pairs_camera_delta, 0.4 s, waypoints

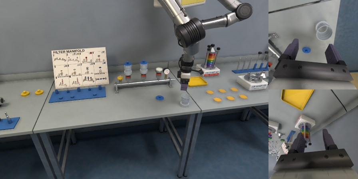R 437 -320 1365, 24 59 77, -84 -28 47, 53. L 324 -29 1181, 1 85 53, -18 52 -84, 80. Base. Camera 732, -1 -85 -52

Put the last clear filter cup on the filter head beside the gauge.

R: position x=+0 y=+0 z=+0 | L: position x=+16 y=+57 z=-7 rotation rx=+0.0 ry=+0.0 rz=+0.0
